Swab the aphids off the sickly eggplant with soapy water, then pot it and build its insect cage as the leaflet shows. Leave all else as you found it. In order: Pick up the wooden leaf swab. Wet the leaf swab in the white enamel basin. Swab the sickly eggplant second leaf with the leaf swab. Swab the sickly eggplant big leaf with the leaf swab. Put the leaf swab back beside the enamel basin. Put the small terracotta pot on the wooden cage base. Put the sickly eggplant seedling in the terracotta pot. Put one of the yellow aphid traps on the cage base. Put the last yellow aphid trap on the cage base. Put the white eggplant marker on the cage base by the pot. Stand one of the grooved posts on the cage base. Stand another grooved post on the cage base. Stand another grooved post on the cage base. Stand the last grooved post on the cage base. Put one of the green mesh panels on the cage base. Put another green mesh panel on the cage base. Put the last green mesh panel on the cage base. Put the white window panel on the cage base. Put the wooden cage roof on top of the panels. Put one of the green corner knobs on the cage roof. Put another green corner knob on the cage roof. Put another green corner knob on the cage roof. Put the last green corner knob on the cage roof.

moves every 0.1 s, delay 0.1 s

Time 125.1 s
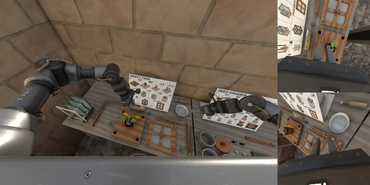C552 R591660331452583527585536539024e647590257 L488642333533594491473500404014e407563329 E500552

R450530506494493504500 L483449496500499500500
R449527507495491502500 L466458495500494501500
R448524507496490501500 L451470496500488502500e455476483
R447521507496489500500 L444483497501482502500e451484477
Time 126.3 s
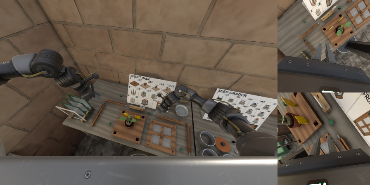C552 R525683339459590488556536575024e596607307 L429622336527594519546505411014e357550296 E500552

R460494522508478483500e431462549 L440499498503478497500
R466488525511479482500e431459540 L440498493503478496500
R471487526512481482500e431460530 L442498488503478495500
R477490527511484483500e435466519 L445498482504477494500
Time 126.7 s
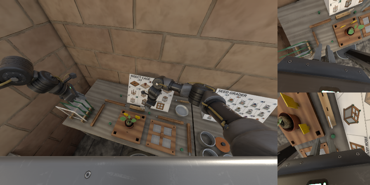C552 R510679349486599492537513592024e568591323 L405622334525592532572504430014e343552271 E500552

R483497523510488487500e446480509 L449499477504477494500
R491503515507493492500 L450499476504479493500
R497506508504497496500 L454499479503483494500
R501505503 L462499486502490497500
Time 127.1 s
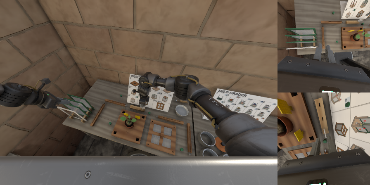C552 R506680357500600502526498596024e553586326 L382622324522587544590499456014e337553243 E500552

L472499493
L479500499
L486501500
hold
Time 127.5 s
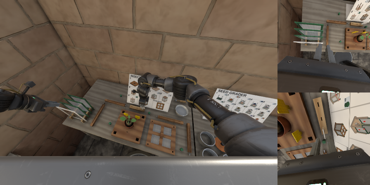C552 R506680356500600502526498596024e552586325 L374622323522587545590500457014e337553235 E500552

L498500500
hold
hold
hold
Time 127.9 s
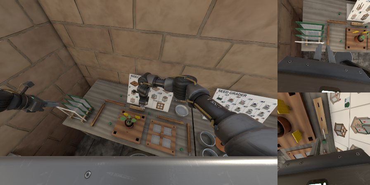C552 R506680356500600502526498596024e552586326 L373622323521587545590500457014e337553236 E500552

hold
R502510501
R503520502
R502527502
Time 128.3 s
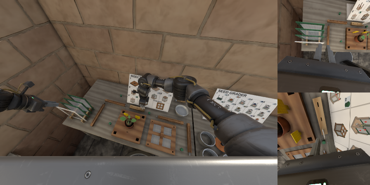C552 R506685357500600501526499596024e551588325 L373622323521587545590500457014e337553236 E500552

R500525501
R500519500
R500512500
R500506500
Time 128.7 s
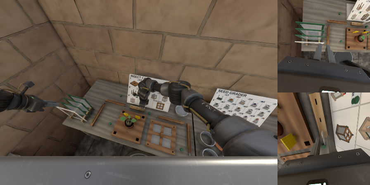C552 R506692357500600501526499596024e547593322 L373622323521587545590500457014e337553235 E500552

hold
hold
hold
R501500500500500499476
hold
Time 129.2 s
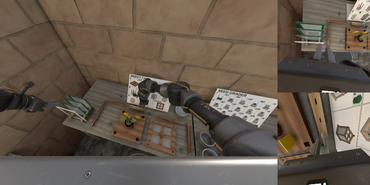C552 R506693357500600502526498596024e546593321 L373622323521587545590500457014e337553236 E500552

R500499500500500500500
hold
R500500500
hold
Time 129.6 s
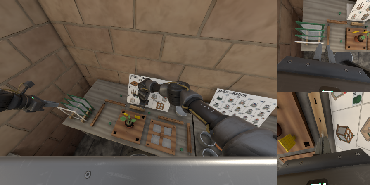C552 R506693357500600502526498596002e546593322 L373622323521587545590500457014e337553236 E500552

R500495500
R500485500
R500473501
R500463500
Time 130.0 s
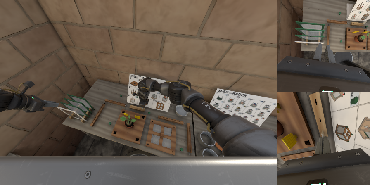C552 R506687357500600502526498596002e549590323 L373622323521587545590500457014e337553235 E500552

R501454500
R501446502e513460515
R500441502e509448516
R498439498e507440514
